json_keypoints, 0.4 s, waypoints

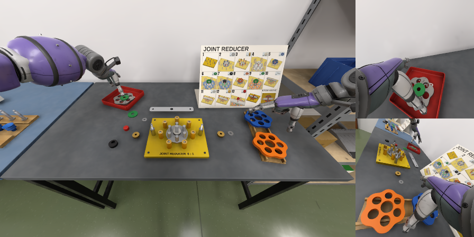R 497 -374 78, -7 6 -100, 60 80 1, 96, tips 15 -7 124, 27 143 98, 4 133 118, -10 35 63. L 737 298 88, 11 -20 -97, -91 -42 -1, 96, tips 14 7 124, 27 -143 98, 4 -135 117, -10 -35 63. Base. Head 0 45. Camera 182 0 418, 71 0 -71, 0 -100 0
{"right": {"points": [505.9, -381.9, 197.8, 462.0, -420.7, 78.1, 532.0, -328.2, 78.7], "thumb": [14.9, -7.5, 124.5], "index": [26.9, 143.3, 97.5], "middle": [4.1, 133.4, 117.6], "ring": [-9.9, 34.6, 63.2]}, "left": {"points": [724.1, 321.4, 204.5, 684.0, 273.5, 86.8, 789.5, 321.8, 88.4], "thumb": [14.2, 7.4, 124.4], "index": [26.6, -142.7, 98.2], "middle": [4.3, -135.1, 116.7], "ring": [-9.8, -34.7, 63.4]}, "base": [0.0, 0.0, 0.000], "head": [-0.001, 0.785]}

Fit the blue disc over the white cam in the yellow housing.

{"right": {"points": [564.4, -397.0, 189.3, 503.4, -408.7, 71.4, 603.7, -350.5, 70.7], "thumb": [14.4, -8.1, 124.5], "index": [27.0, 144.4, 96.0], "middle": [4.1, 133.0, 118.0], "ring": [-9.9, 35.1, 63.9]}, "left": {"points": [724.2, 321.5, 204.4, 684.0, 273.5, 86.7, 789.5, 321.8, 88.2], "thumb": [13.8, 8.0, 124.3], "index": [26.8, -144.2, 95.7], "middle": [4.4, -135.1, 116.7], "ring": [-9.8, -34.6, 63.4]}, "head": [0.001, 0.784]}
